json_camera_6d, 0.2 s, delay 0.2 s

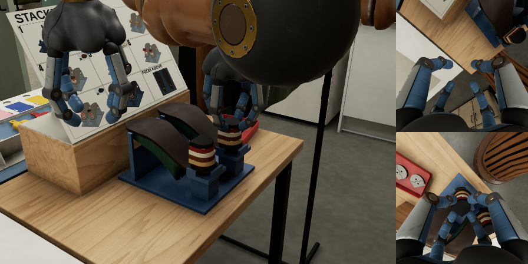R 77 -29 928, 1 90 44, -59 36 -72, 40, tips 0 -29 180, 31 0 179, 0 31 179, -30 0 179. L -180 -42 687, 1 90 44, 58 -36 73, 65, tips 0 42 179, 42 0 179, 0 -42 179, -42 0 179. Camera 529, -1 -90 -44
{"right": {"position": [0.077, -0.029, 0.928], "rotation": [0.807, 0.251, -0.535, -0.591, 0.360, -0.722], "gripper": 0.040, "thumb": [0.000, -0.029, 0.180], "index": [0.031, 0.000, 0.179], "middle": [0.000, 0.031, 0.179], "ring": [-0.030, 0.000, 0.179]}, "left": {"position": [-0.180, -0.042, 0.687], "rotation": [-0.817, -0.243, 0.522, 0.576, -0.363, 0.732], "gripper": 0.065, "thumb": [0.000, 0.042, 0.179], "index": [0.042, 0.000, 0.179], "middle": [0.000, -0.042, 0.179], "ring": [-0.042, 0.000, 0.179]}}

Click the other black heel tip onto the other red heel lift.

{"right": {"position": [0.077, -0.029, 0.928], "rotation": [0.807, 0.251, -0.535, -0.591, 0.360, -0.722], "gripper": 0.023, "thumb": [0.000, -0.013, 0.170], "index": [0.008, 0.000, 0.167], "middle": [0.000, 0.007, 0.167], "ring": [-0.006, -0.001, 0.167]}, "left": {"position": [-0.179, -0.042, 0.687], "rotation": [-0.817, -0.243, 0.522, 0.576, -0.363, 0.733], "gripper": 0.065, "thumb": [0.000, 0.042, 0.179], "index": [0.042, 0.000, 0.179], "middle": [0.000, -0.042, 0.179], "ring": [-0.042, 0.000, 0.179]}}
